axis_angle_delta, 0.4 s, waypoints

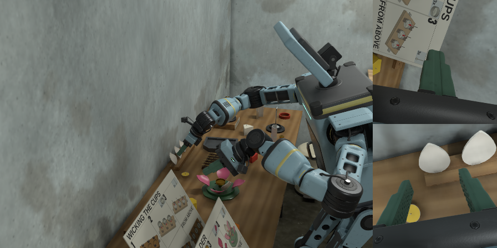R 660 -283 104, 56 -14 -81, -26 -97 -1, 61. L 531 333 341, 82 -7 -57, 57 -4 82, 0. Base. Camera 516 1651 1096, 6 -91 -40, -100 -5 -2

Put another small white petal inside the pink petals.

right position: 3.7 -1.0 -4.8; rotation: 0.00 -1.00 0.00 0.5
left position: 0.0 0.0 0.0
base: 0.0 0.0 0.0
